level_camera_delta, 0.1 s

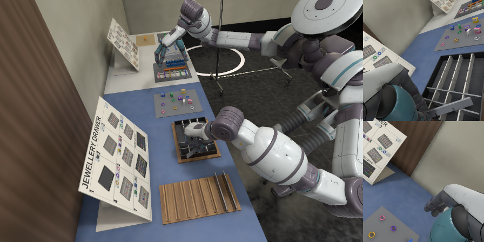R -72 508 1015, 0 100 0, -96 0 -28, 119, tips 21 -14 152, 30 130 154, 6 130 155. L 27 666 558, -4 100 3, 82 5 -57, 0, tips 21 -50 153, 25 -68 154, 9 -56 78. Base. Camera 742, -4 68 73, 100 5 0

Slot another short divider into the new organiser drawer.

R500500500500500500500t500500500i500500500 L492500535501520501500t501489497i502510496m500500500
